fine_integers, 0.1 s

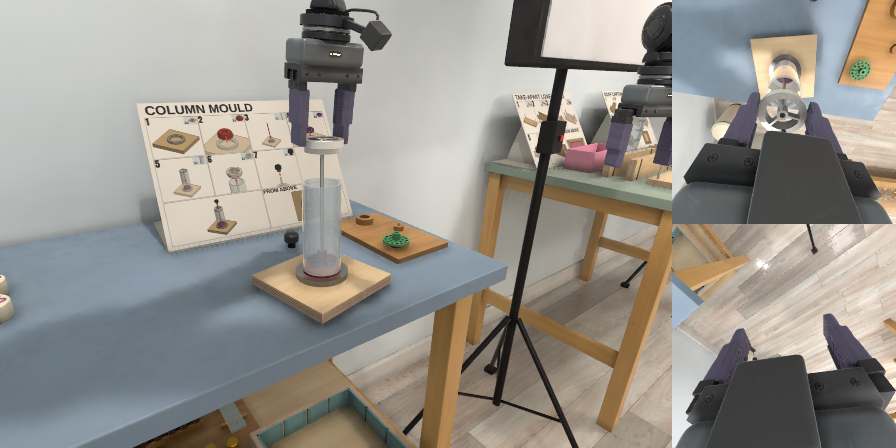R 239 -195 189, 0 0 -100, 0 -100 0, 94. L 226 375 241, 6 5 -100, 37 -93 -3, 58. Base. Camera -340 463 320, 92 -18 -35, -19 -98 1
23854,-19541,18947,-31414,2,-1,9400,22633,37537,24070,-30403,-5878,-1019,5848,0,0,0

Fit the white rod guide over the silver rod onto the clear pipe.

23847,-19568,18953,-31416,1,0,9400,22499,37522,21931,-30410,-5877,-1040,4722,-16,-13,2
